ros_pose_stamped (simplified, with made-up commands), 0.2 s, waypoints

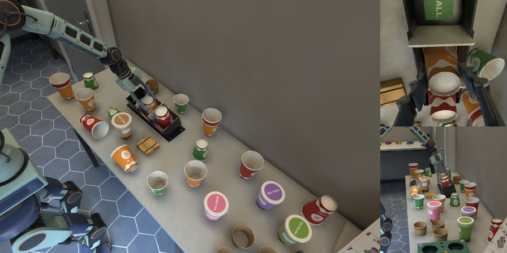R 629 -2 137, 32 -34 -89, 94 25 25, 59. Base. Camera 175 -659 915, 49 40 -78, 69 -72 6
pose: {position: {x: 0.6288, y: -0.0018, z: 0.1370}, orientation: {x: 0.610, y: 0.755, z: -0.030, w: 0.238}}
gripper: {position: 0.0588}
base: {forward: 0.0000, left: 0.0000, turn_left: 0.000}

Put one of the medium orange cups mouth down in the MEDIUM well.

pose: {position: {x: 0.6324, y: -0.0008, z: 0.1235}, orientation: {x: 0.609, y: 0.755, z: -0.027, w: 0.239}}
gripper: {position: 0.0584}
base: {forward: -0.0001, left: 0.0001, turn_left: 0.000}
